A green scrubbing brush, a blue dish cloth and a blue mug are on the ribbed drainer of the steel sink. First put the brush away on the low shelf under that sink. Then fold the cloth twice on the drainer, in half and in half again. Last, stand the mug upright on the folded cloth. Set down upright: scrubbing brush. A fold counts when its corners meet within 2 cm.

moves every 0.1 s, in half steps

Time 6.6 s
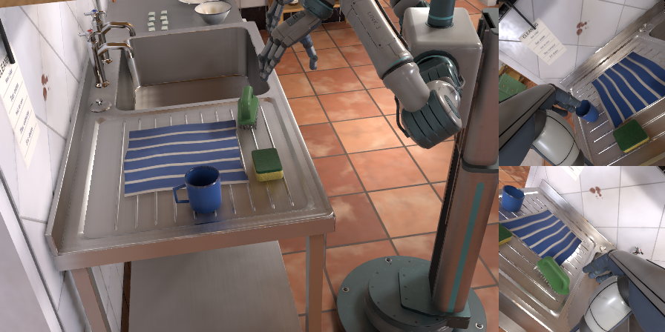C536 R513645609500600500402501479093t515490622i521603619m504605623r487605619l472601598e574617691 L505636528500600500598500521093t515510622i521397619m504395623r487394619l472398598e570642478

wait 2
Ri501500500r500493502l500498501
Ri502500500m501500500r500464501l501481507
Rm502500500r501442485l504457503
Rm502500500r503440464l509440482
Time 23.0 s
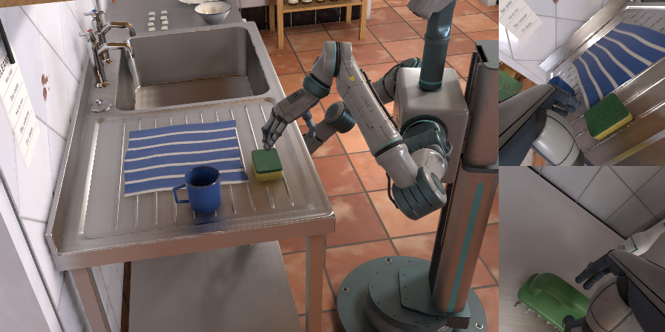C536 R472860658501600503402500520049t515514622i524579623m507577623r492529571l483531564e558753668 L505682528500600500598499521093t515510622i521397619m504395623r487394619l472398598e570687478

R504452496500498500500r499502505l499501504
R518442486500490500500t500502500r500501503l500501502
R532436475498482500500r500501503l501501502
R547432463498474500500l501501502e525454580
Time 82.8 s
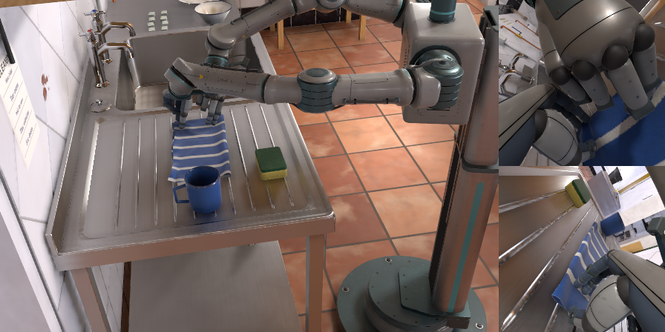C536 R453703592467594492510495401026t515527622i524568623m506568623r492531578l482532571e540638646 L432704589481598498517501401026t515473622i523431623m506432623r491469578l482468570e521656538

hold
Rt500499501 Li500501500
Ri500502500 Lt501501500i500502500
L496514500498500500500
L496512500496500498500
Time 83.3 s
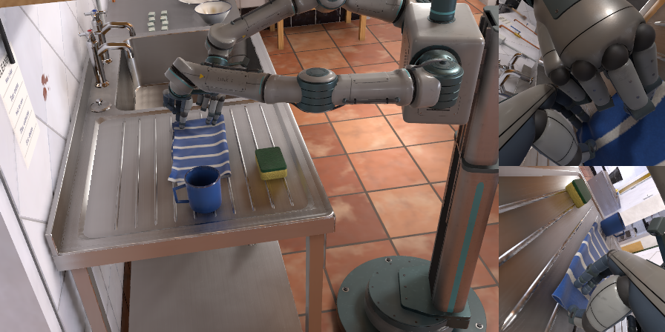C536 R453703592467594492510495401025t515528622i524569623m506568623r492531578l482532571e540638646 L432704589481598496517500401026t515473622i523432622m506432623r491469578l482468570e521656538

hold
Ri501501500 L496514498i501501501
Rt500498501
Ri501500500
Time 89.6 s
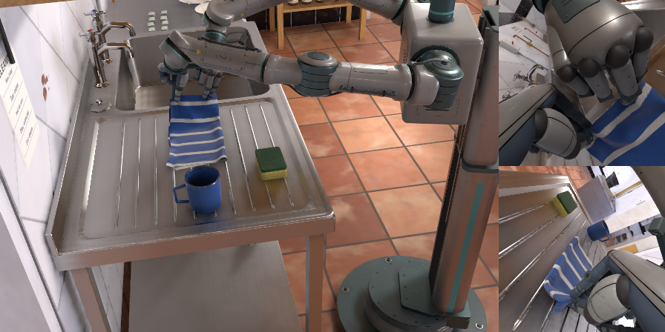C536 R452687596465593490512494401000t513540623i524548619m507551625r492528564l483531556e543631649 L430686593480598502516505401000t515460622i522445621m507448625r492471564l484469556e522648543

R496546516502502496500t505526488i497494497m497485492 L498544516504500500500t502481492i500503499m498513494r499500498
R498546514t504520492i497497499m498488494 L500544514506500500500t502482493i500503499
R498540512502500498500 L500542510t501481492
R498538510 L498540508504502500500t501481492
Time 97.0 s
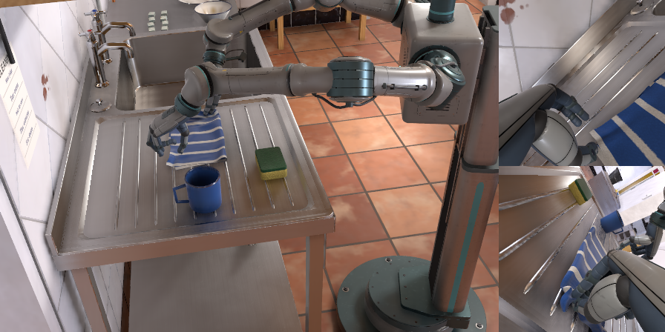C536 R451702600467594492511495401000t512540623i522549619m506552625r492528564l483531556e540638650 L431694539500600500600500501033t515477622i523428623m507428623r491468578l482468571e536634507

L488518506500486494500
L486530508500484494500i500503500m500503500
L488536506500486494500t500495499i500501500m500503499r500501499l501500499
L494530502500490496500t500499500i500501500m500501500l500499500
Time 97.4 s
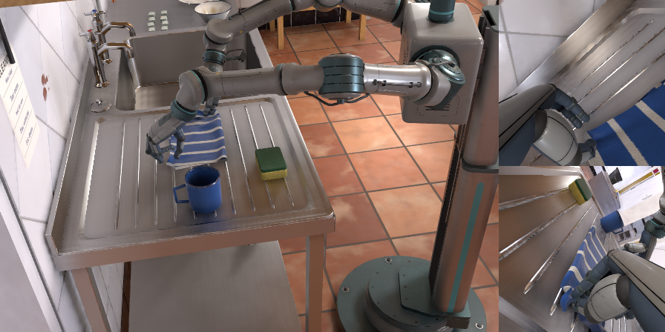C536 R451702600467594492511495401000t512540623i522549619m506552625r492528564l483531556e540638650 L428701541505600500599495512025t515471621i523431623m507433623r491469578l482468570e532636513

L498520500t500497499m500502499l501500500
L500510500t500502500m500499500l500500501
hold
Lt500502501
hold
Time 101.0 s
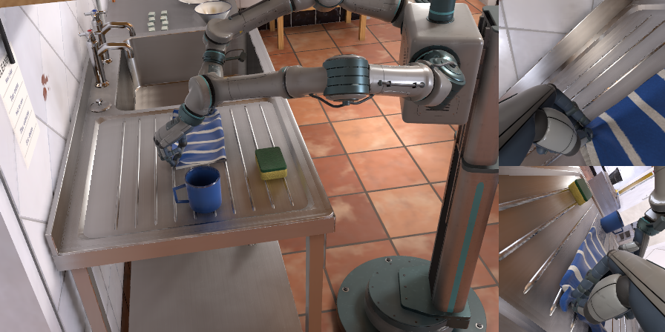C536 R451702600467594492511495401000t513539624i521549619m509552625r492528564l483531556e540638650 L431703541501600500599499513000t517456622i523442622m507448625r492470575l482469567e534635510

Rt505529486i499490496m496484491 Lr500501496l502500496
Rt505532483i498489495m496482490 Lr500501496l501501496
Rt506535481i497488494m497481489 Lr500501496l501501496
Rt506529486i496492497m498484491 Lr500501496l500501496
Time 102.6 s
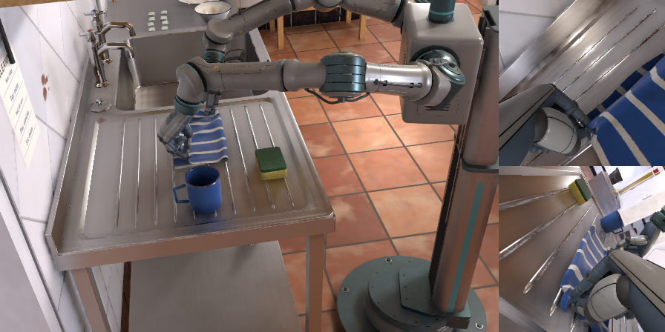C536 R451702600467594492511495401000t514540623i523548619m509551625r492528564l483531556e540638650 L439698540526597503596474512000t518455622i523442622m506449624r492471565l484469556e532634513

Rt504526488i498494497m496486492
Rt503521491i499496498m496488494
Rt504522490i498495498m497487493
Rt504521491i498496498m500488494
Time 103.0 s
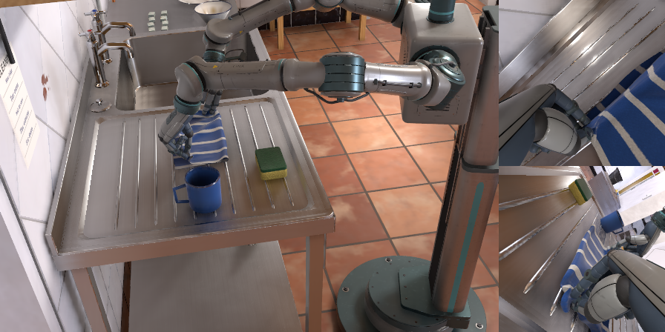C536 R451702600467594492511495401000t512540623i523548619m503551624r492528564l483531556e540638650 L439697540527596503595473512000t518455622i523442622m506449624r492471565l484469556e532635513

hold
Ri499495498
Rt503522490m497487493 L500502500
Rt503521491m497488494 L500504500500500498500
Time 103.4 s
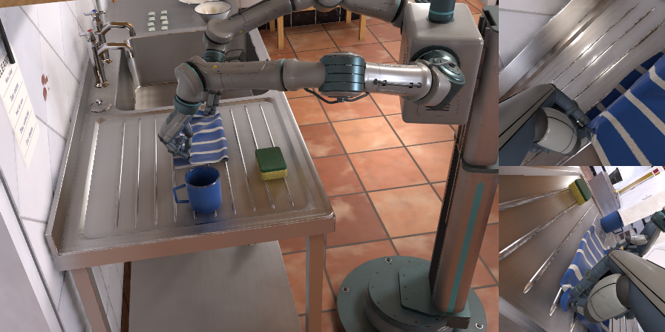C536 R451702600467594492511495401000t514540623i524549619m508551625r492528564l483531556e540638650 L439698540527596503595473512000t518455622i523442622m506449624r492471565l484469556e532635513

Rt503520491 L500508498502500494500
L498514498502500490500
Rt503522490m497487493 L498522498502500488500
Rt503525488i497493497m496486492 L500518498502500488500
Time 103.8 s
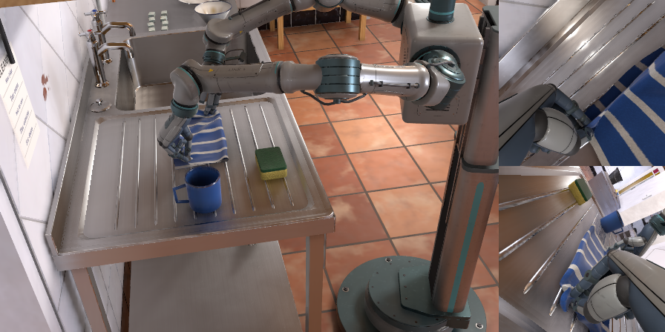C536 R451702600467594492511495401000t514540623i524549619m506551625r492528564l483531556e540638650 L440700540533594504593467512000t518455622i523442622m506449624r492471565l484469556e530637516

Rt504528486i496491496m498484491 L500512498500500492500
Rt504521491i498495498m501488494 L500506500500500496500
Rt503520492
hold
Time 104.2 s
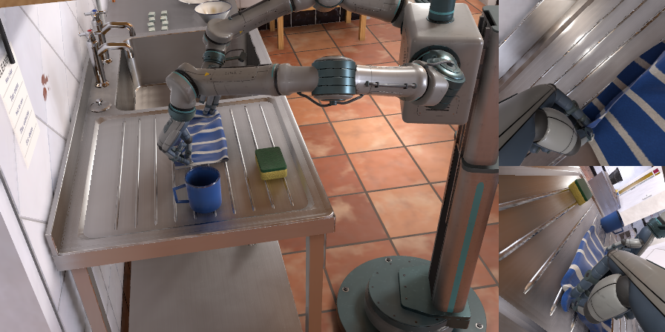C536 R451702600467594492511495401000t513540623i524549619m505551625r492528564l483531556e540638650 L440702540537593505592463512000t518455622i523442622m506449624r492471565l484469556e529639518

hold
hold
L500500500500500504500t501475486i498508498m498515491r499500499l500500502
L500500502500500506500t498500498i500492502m500494499r499500503l500499504
L502498502498500508500t497530502i501474502m501468501r499498510l500499511
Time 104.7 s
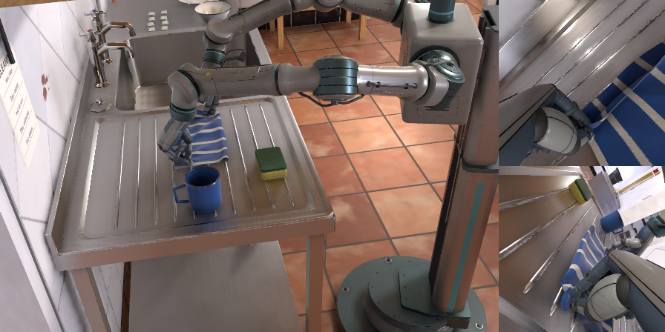C536 R451702600467594492511495401000t513540623i524549619m505551625r492528564l483531556e540638650 L440702540535594505593465512000t518454621i523440622m507447624r492471566l483469557e529638516

L502498502498500508500t497539502i501469501m501466500r500499508l500500508
L502498502500500508500t498538500m499473498
L502504500500500508500t499520498i500486498m499478496r500499503l499500502
L500506500498500508500i500492499m498483497r500499503l499500503
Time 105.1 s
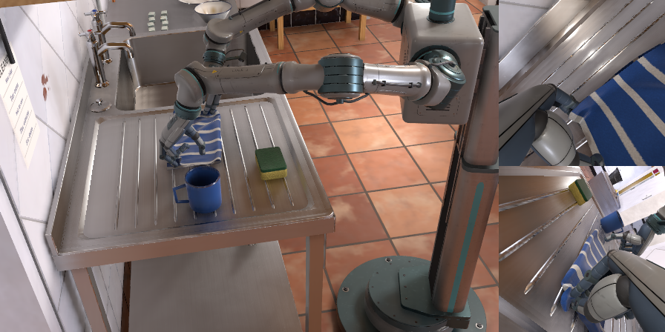C536 R451702601467594492511495401000t513540623i524549619m505551625r492528564l483531556e540638650 L440701541528596504595471512067t515494622i524410623m507415623r492470575l483469565e532636513

L500504500498500508500t500502500i500494499m499486498
L502504502500500506500i500499500m499491499r500499502l500499504
L502502502500500506500i500503501
L500502500498500508500m500498501
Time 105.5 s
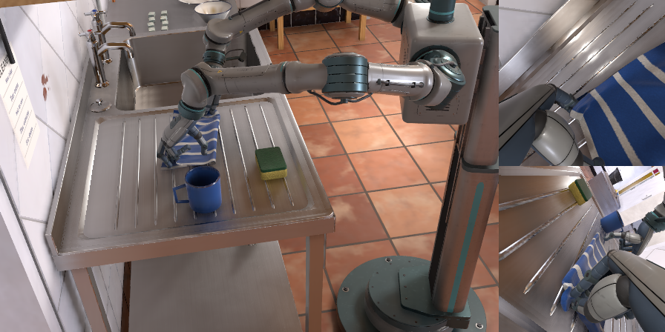C536 R451702600467594492511495401000t513540623i524549619m505551625r492528564l483531556e540638650 L440701541523597503597477512077t515496622i524406622m506402621r492469578l482468569e534634511

L500502500498498508500m500500501
L502502502500498508500m501505502
L502502502500500508500m501506501
L504502502498500508500m500506501e508500486
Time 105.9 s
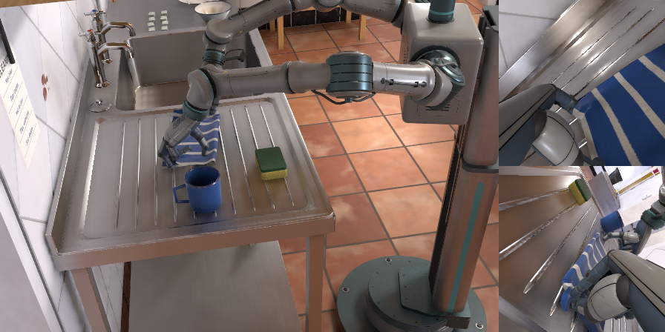C536 R451702600467594492511495401000t513540623i524549619m505551625r492528564l483531556e540638650 L440702541517599502598483513074t515496622i524409622m506405622r492468578l482468570e535633509

L506500500498500508500
L506502500498500508500m500502500
L508502500500500508500
L508502502500500508500
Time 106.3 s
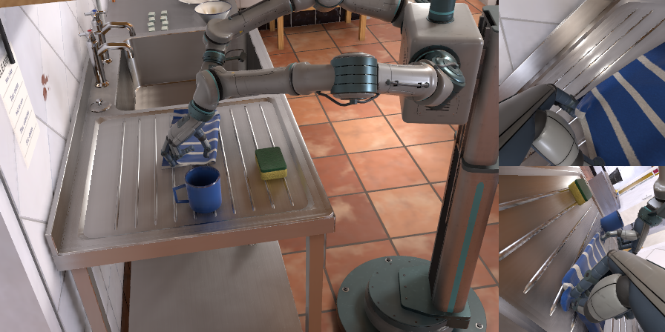C536 R451702600467594492511495401000t513540623i524549619m505551625r492528564l483531556e540638650 L442702541511599501599489513072t515496622i524409622m506409623r492468578l482468570e538632506

L508500502500500508500
L508502502498500506500
L506502500
L506500500500500502500
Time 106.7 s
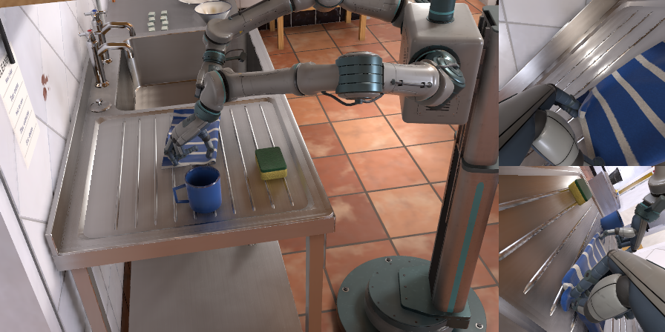C536 R451702600467594492511495401000t513540623i524549619m505551625r492528564l483531556e540638650 L443702541506600501599494513072t515496622i524409622m506409623r492468578l482468570e539631504

L506502500
L506502500
L506500502
hold
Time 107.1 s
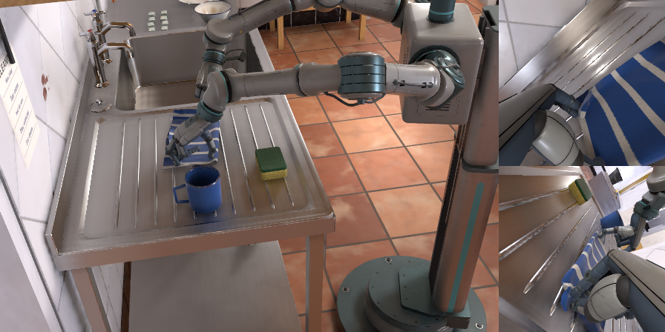C536 R451702600467594492511495401000t513540623i524549619m505551625r492528564l483531556e540638650 L444702542505600501599494513072t515496622i524409622m506409623r492468578l482468570e540630503

L500500500
hold
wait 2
L500498500498500504500
L500496502498500510500
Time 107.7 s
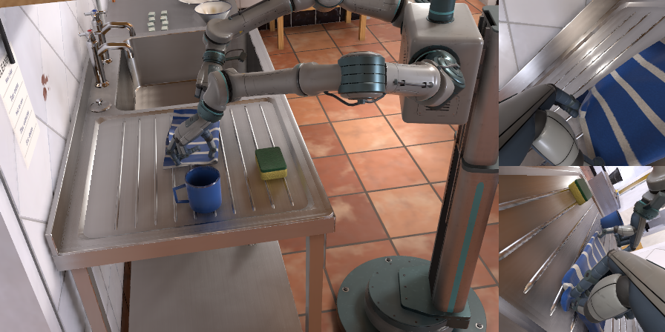C536 R451702600467594492511495401000t513540623i524549619m505551625r492528564l483531556e540638650 L444702542504600500599496513072t515496622i524409622m506409623r492468578l482468570e541630503

L502492502498500518500
L504488504498500526500
L504486504496500530500
L502488504496500528500
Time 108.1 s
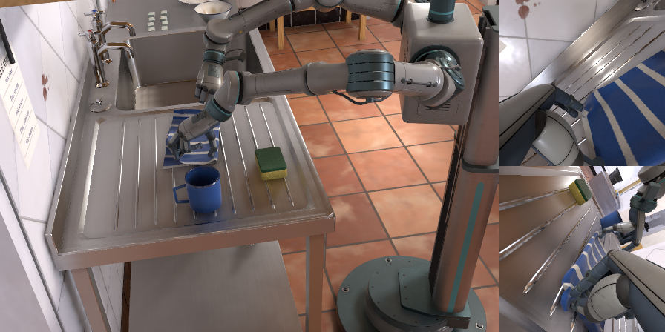C536 R451702600467594492511495401000t513540623i524549619m505551625r492528564l483531556e540638650 L444700542487599498598513513072t515496622i524409622m506409623r492468578l482468570e544628500

L500492502498500520500
L500494502498500514500
hold
L500500502500500502500
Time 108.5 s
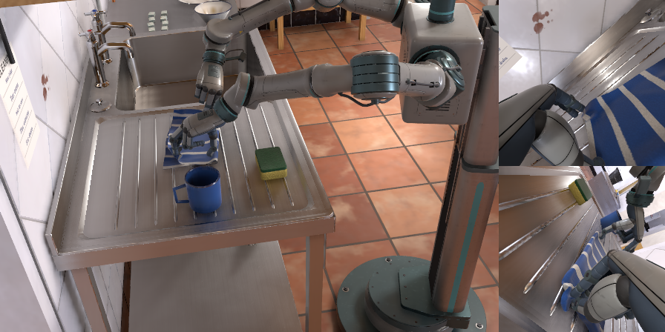C536 R451702600467594492511495401000t513540623i524549619m505551625r492528564l483531556e540638650 L444698543476597497596524512072t515496622i524409622m506409623r492468578l482468570e546628498

hold
hold
L498492498t500495499i500506500m500506500
L496484498t500489499i500512500m500512500
L496478500500502498500t500489500i500513500m500512500e504498498
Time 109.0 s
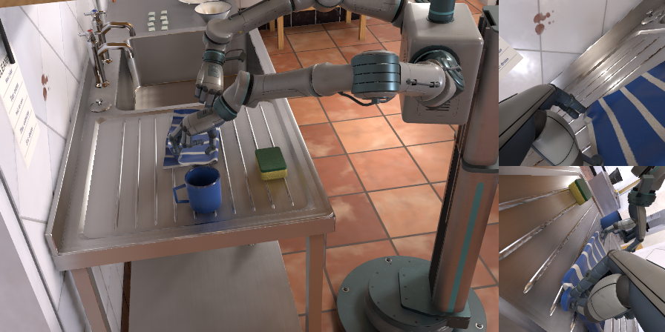C536 R451702600467594492511495401000t513540623i524549619m505551625r492528564l483531556e540638650 L444697542476597497596524512062t515491622i524415623m506415623r492468578l482468570e546627498

L500476502498504496500t500492500i500514500m500512500e506498496
L504482500496508494500t500495500i500513500m500512500e506494498
L506488500496508492500t500496500i500512500m500512500e506494498
L506494502498506492500t500494500i500511500m500512500e502496500
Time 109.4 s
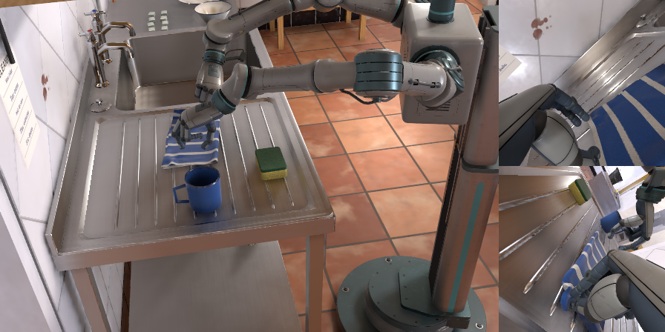C536 R451702600467594492511495401000t513540623i524549619m505551625r492528564l483531556e540638650 L445693543480598496598521507036t515482622i524432623m506430623r492468578l482468570e547627497

L504498500498504494500t500493500i500504500m500505500
L502500500t500492500i500504500m500505500
Lt500489500
Lt500498500m500502500
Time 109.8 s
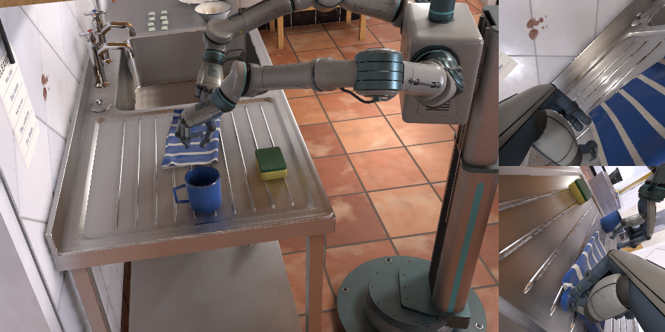C536 R451702600467594492511495401000t513540623i524549619m505551625r492528564l483531556e540638650 L445692543482598496598518506020t516473622i524438623m506438623r492468578l482468570e548626497

Lt501488496i499507498m500507497r500501497l500500499
Lt500497500i500501500m500501500r499500500l500500501
Lt500490497i499504499m500504498r500501498l500500499
Lt501485494i499507498m499507497r500501496l501500497
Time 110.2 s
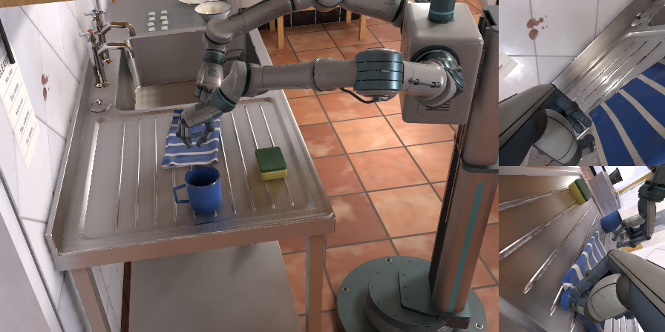C536 R451702600467594492511495401000t513540623i524549619m505551625r492528564l483531556e540638650 L445692543482598495598518506009t516465621i523442622m506442622r491469578l482468570e548626497

Lt499500500i500498500m500499500r500501500l500499501
Lt500497500i500501500m500501500r500500499l501500500
Lt499509505i501494502m501493503r500499502l500499502
L500506500l500500502
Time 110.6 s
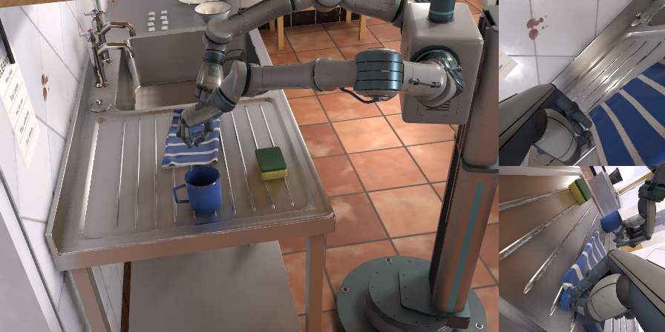C536 R451702600467594492511495401000t513540623i524549619m505551625r492528564l483531556e540638650 L445692543482598495598518506003t516461620i523443622m506443621r492469577l482468569e548626497

L500512500m500496502
L500522500
L500528500
L500532500
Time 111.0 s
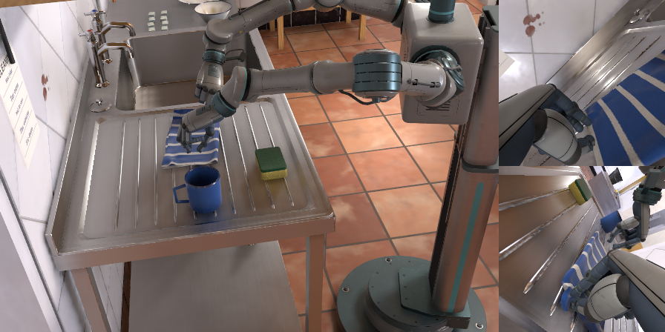C536 R451702600467594492511495401000t513540623i524549619m505551625r492528564l483531556e540638650 L445697543482598495598518506012t515466622i524439623m506439623r492468578l482468570e547627498

L500532500
L500524500
L498516500
hold
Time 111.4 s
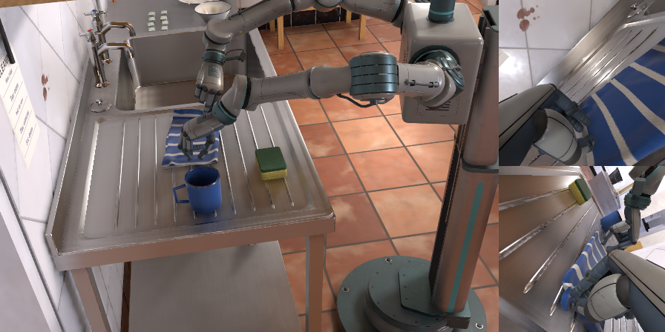C536 R451702600467594492511495401000t513540623i524549619m505551625r492528564l483531556e540638650 L445702543482598495598518506012t515466622i524439623m506439623r492468578l482468570e545629498

L500502500
hold
hold
hold
L498494500500502498500t500507500i500492501m500493500
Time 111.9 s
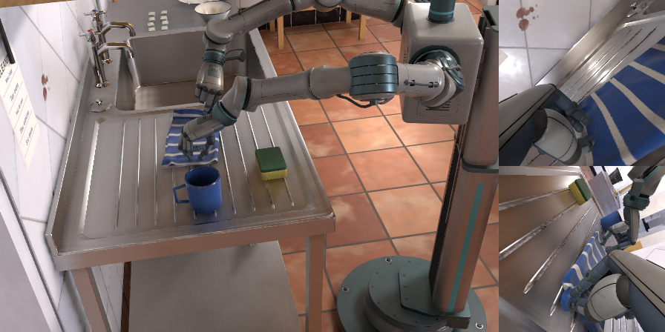C536 R451702600467594492511495401000t513540623i524549619m505551625r492528564l483531556e540638650 L445702543482598495598518505013t515466622i524439623m506439623r492468578l482468570e545629498

L494486500500504496500
L490476502500506494500i500494500
L490468502500506490500
L488462502500508488500
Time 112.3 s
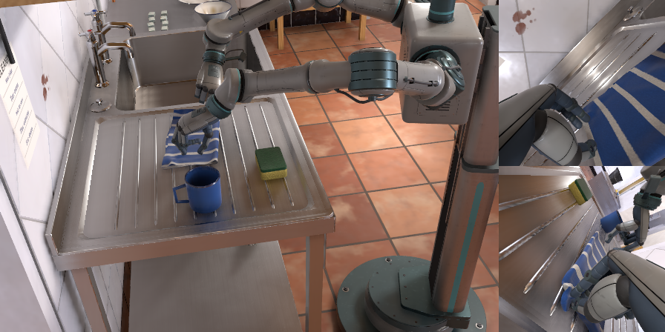C536 R451702600467594492511495401000t513540623i524549619m505551625r492528564l483531556e540638650 L444696543488599496599512501026t515473622i524432623m506432623r492468578l482468570e545627500

L488464502500508490500
L490472502500506492500
L494482500500504496500
L498492500500502498500
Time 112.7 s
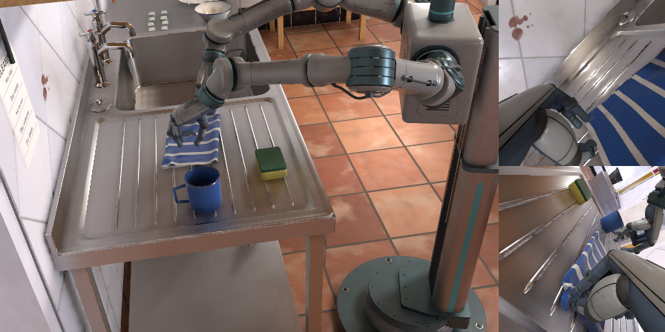C536 R451702600467594492511495401000t513540623i524549619m505551625r492528564l483531556e540638650 L442691543492600496600508497026t515473622i524432623m506432623r492468578l482468570e544626501

hold
hold
hold
L496500506500504500500
R500500500498500500500 L494500512500510500500
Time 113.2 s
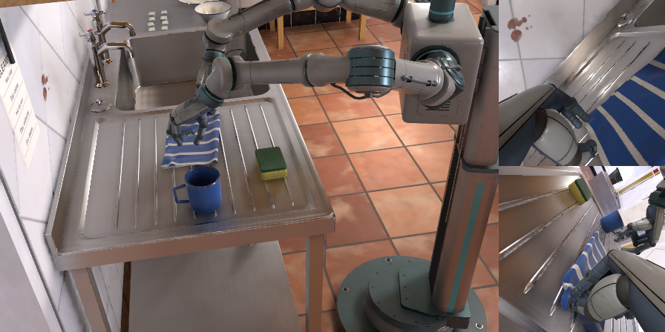C536 R451702600467594492511495401000t513540623i524549619m505551625r492528564l483531556e540638650 L442691544492600497600507495026t515473622i524432623m506432623r492468578l482468570e544626501

R500502500498500502500 L490498522498518500500
R500502500496498502500 L487498532496524502500e486514508
R500500502496498502500 L485494542494530502500e482518510
R500502502496498502500 L483494546494536502500
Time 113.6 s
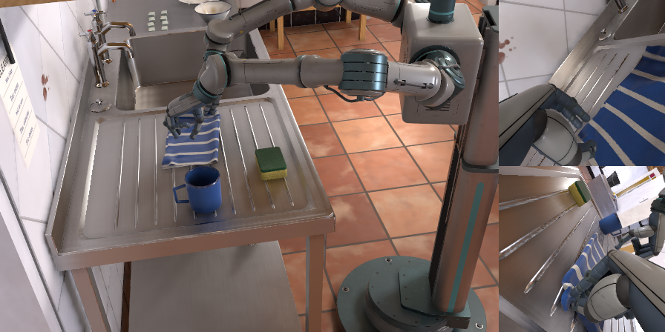C536 R451702600466593489512493401000t513540623i524549619m505551625r492528564l483531556e540638652 L439690552491599495597507475026t515473622i524432623m506432623r492468578l482468570e541629503

R498502502494498504500 L481494548494538504500
R500502500494498502500 L481496550496538504500
R500500500494498502500 L481494550496538504500
R500502500496498502500 L481494548496538504500
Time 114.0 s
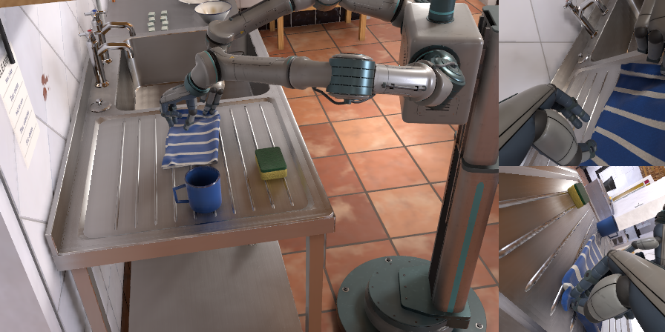C536 R451702600464592484513489402000t513540623i524549619m505551625r492528564l483531556e540639654 L434688562487599494585508448026t515473622i524432623m506432623r492468578l482468570e536633508

R500502502496498502500 L483494548496536504500
R500500502494498502500 L485496548496538504500
R500502502494496504500 L489498546494538506500
R500502500494496504500 L491502546494538506500
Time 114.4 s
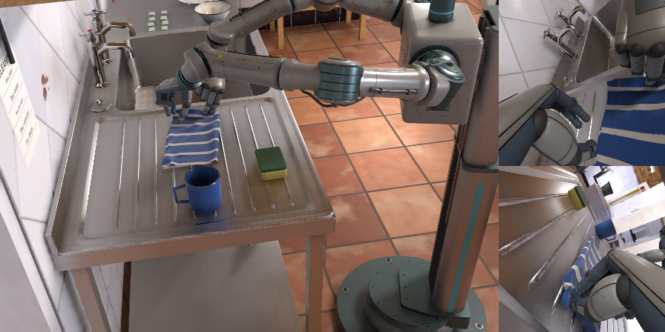C536 R451702601462590480516485402000t513540623i524549619m505551625r492528564l483531556e540639656 L431688573482598495567508426026t515473622i524432623m506432623r492468578l482468570e531638514

L495502546496538506500
R500502502496498502500 L497504544496536506500
R500502500494498502500 L499504544496536508500
R500502500494498502500 L499506544496536508500
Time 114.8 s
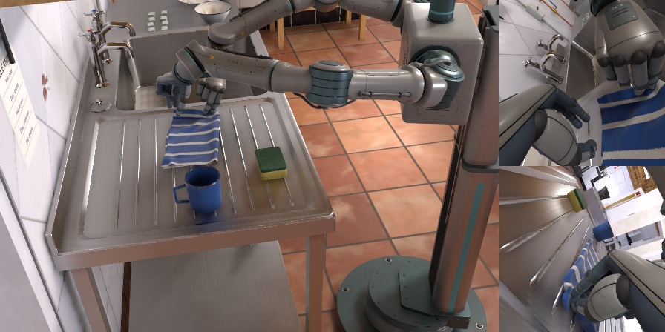C536 R451702600461589476518482403000t513540623i524549619m505551625r492528564l483531556e540640658 L430688583476597497544508411026t515473622i524432623m506432623r492468578l482468570e526643521

R500502500496498502500 L499506544496538508500
R500502502496496502500 L497504544496536508500
R500502502494496504500 L497504544498534506500
R500502502494498504500t504522490i498494497 L497508544498532506500
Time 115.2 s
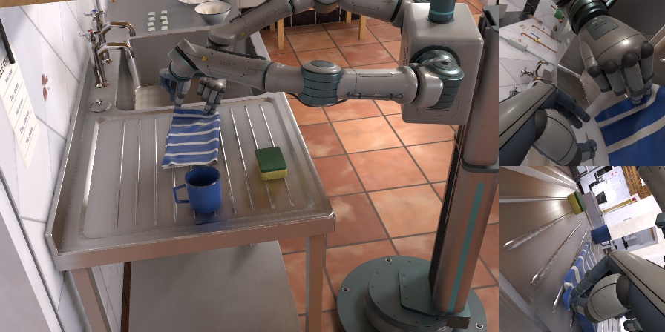C536 R451702601460587472520479404000t513540623i524549619m505551625r492528564l483531556e540642659 L429689592471596502518508402026t515473622i524432623m506432623r492468578l482468570e523648531

R500502500496498502500t504520491i498495498 L497512540498524506500
R500500500496498500500 L497510534500518504500
L496508524500510502500
R498502500498500502500 L498508516
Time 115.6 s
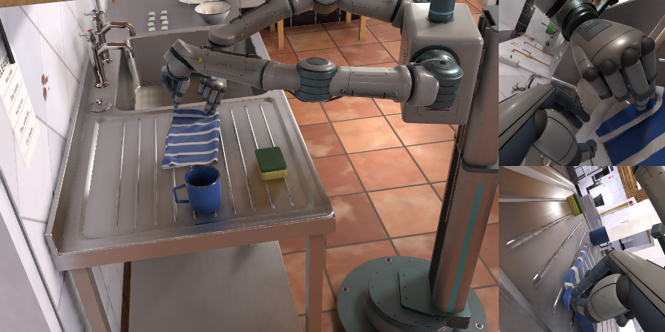C536 R451702601459586470521477405000t513540623i524549619m505551625r492528564l483531556e540642660 L429692599469595505507508401026t515473622i524432623m506432623r492468578l482468570e521651542

hold
R500500500
hold
hold
L498508506496498500500t500498499i500501500m500501499
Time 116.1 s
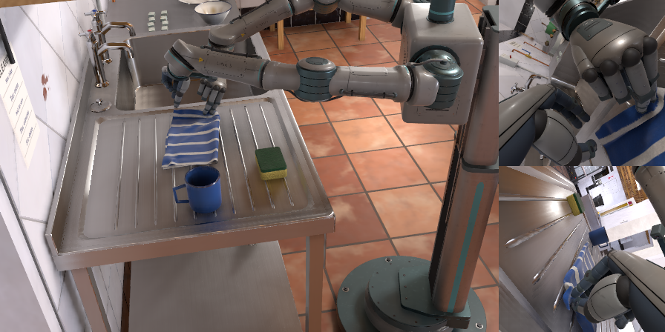C536 R451702601459586469521476405000t513540623i524549619m505551625r492528564l483531556e540643661 L429692600469595505507508401026t515473622i524432623m506432623r492468578l482468570e521651543

L498516512494498500500t501493498i500502500m500503499r500501499l501500499
L500524516492498500500t500498500m500502500r500501500l501500500
L500530516490496498500t500496499m500501500r500500499
L500534512t500493498i499503499m500503499r500501496l501500498
